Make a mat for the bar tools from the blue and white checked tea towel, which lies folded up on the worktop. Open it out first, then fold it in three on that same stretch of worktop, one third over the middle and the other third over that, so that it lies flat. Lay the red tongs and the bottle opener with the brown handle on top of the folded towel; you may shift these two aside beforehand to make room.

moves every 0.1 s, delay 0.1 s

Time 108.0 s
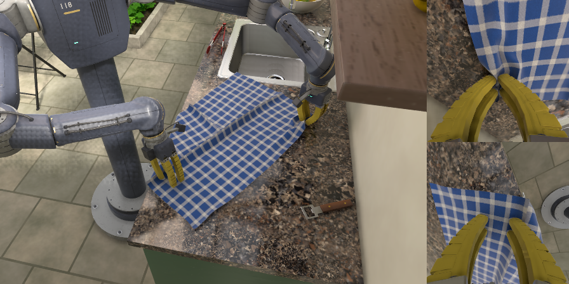C547 R464709404521596479432529567040e372639386 L583711473500600500429500570001e541639547

hold
hold
hold
hold
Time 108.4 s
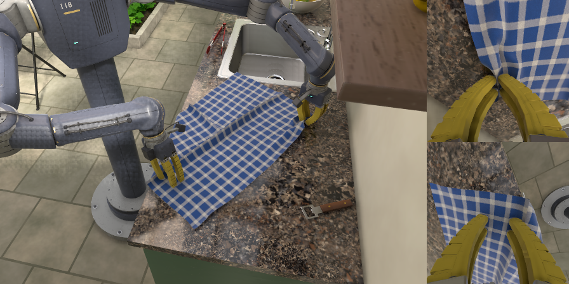C547 R464709404521596479432529567040e372639386 L583711473500600500429500570001e541639547

hold
hold
hold
hold
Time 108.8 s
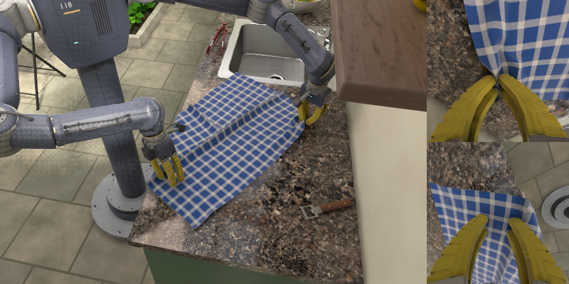C547 R464709404521596479432529567040e372639386 L583711473500600500429500570001e541639547

hold
R497501503 L500502500500500500525
R495501506 L500503500500500500540
R494501507 L500502500500500500540
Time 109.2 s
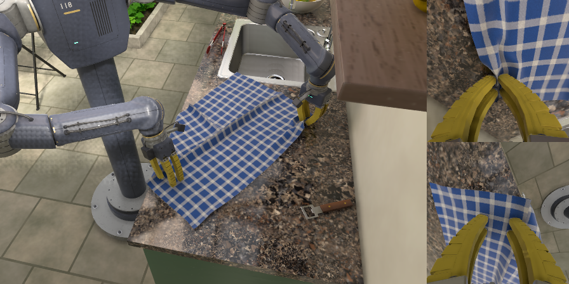C547 R464709405521596479432529567040e372639386 L583711473500600500429500570001e541639547

R495499507 L500502500500500500540
R498489503 L500501500500500500540
R502480497501500501500 L500500500500500500540
R511480486503500503500 L500502500500500500530
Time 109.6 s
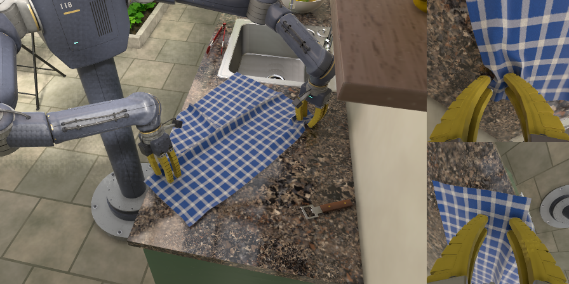C547 R462706407521596479432529567040e371638386 L583711473500600500429500570031e541639547

R519487476505501505500
R524493471506500506500
R524496469506500506500 L500502501e501497501
R524498468506500505500 L500497501
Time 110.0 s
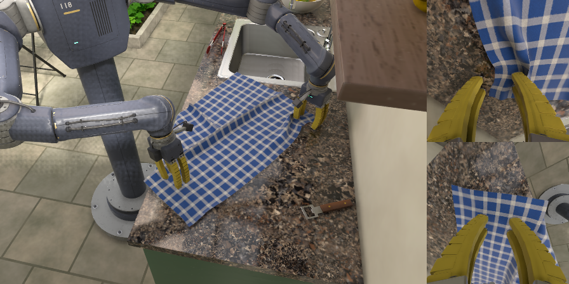C547 R470701397513598487430519569040e377632387 L583711473500600500429500570055e541639547

R524500469505500505497 L500491500500500500488
R524503469505500506500 L502487497
R524505469505500506500 L505486495500500500481
R521506472504500505500 L506487494
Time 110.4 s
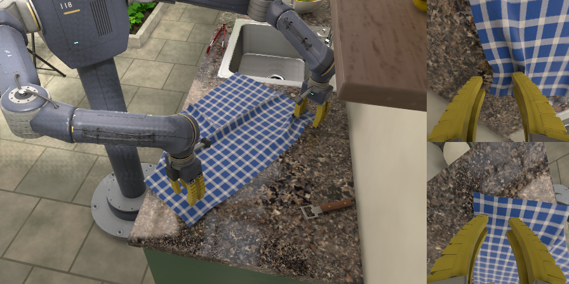C547 R481702383504600496429505571039e391631394 L584707472500600500429500570055e541637547

R517505478503500503500 L504489496
R509503488 L502493499
hold
hold
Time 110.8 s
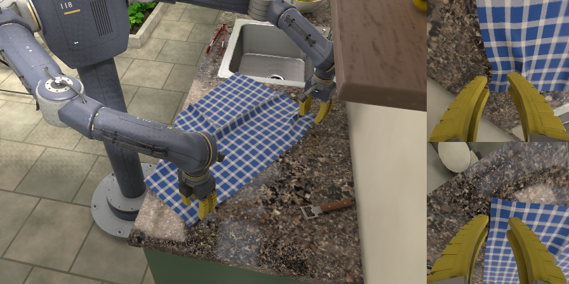C547 R487703376500600501429499571039e406632404 L585704471500600500429500570038e541635544

hold
R501508497 L500508500500505500500
R501516496 L501516500500509500500
R501519497 L501519499500508500500
